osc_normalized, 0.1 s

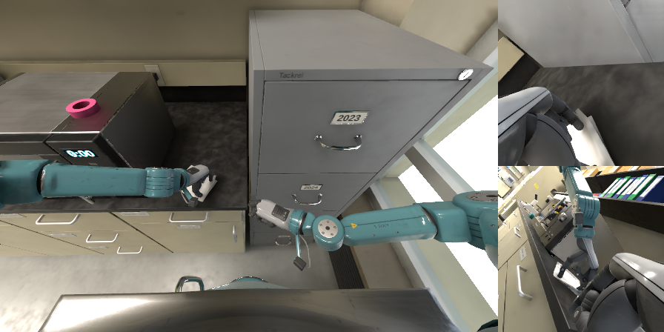R 329 -15 943, 30 48 -82, 43 70 57, 0, tips 21 44 81, 17 48 125, 6 43 75. L 453 157 917, 7 -3 -100, -91 41 -8, 36, tips 15 -11 124, 15 -82 125, 6 -43 75. Camera 116 -1 1450, 63 -1 -78, -2 -100 0

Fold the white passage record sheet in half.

[0.000, 0.000, 0.000, 0.000, 0.000, 0.000, 1.00, 0.000, 0.000, 0.000, 0.000, 0.000, 0.000, 0.000, 0.000, 0.000, 0.003, 0.007, 0.045, 0.000, 0.000, 0.000, 0.25, 0.000, 0.000, 0.000, 0.000, 0.000, 0.000, 0.000, 0.000, 0.000]
